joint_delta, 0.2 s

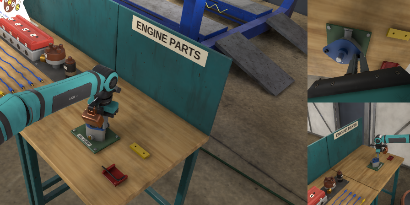R joints -36 -1 103 0 79 170, 529 342 94, 0 -1 -100, 72 -69 0, 9. Camera 267 -564 930, 37 71 -60, 91 -39 11

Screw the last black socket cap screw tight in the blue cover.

R500499501501496495514
